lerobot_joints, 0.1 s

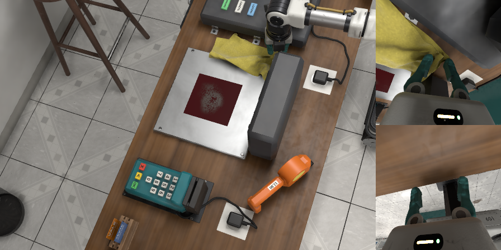R joints -41 21 -9 104 4 55 31, 399 46 53, 0 0 -100, 0 -100 0, 72. L joints 35 69 58 41 127 -86 -71, 604 342 47, 0 1 -100, -94 -34 0, 22. Torso joints 611. Camera 437 1037 1256, 26 -29 -92, -92 -36 -14
{"right_j1.pos": -41.1, "right_j2.pos": 21.3, "right_j3.pos": -8.9, "right_j4.pos": 104.3, "right_j5.pos": 3.9, "right_j6.pos": 54.8, "right_j7.pos": 30.6, "right_grip.pos": 100, "left_j1.pos": 35.3, "left_j2.pos": 69.2, "left_j3.pos": 57.9, "left_j4.pos": 41.3, "left_j5.pos": 126.7, "left_j6.pos": -86.3, "left_j7.pos": -71.5, "left_grip.pos": 31, "t1.pos": 611.1}

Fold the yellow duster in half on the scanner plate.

{"right_j1.pos": -41.1, "right_j2.pos": 21.3, "right_j3.pos": -8.9, "right_j4.pos": 104.2, "right_j5.pos": 3.9, "right_j6.pos": 54.8, "right_j7.pos": 30.6, "right_grip.pos": 100, "left_j1.pos": 32.8, "left_j2.pos": 69.2, "left_j3.pos": 57.4, "left_j4.pos": 35.5, "left_j5.pos": 126.4, "left_j6.pos": -86.9, "left_j7.pos": -67.2, "left_grip.pos": 31, "t1.pos": 611.1}
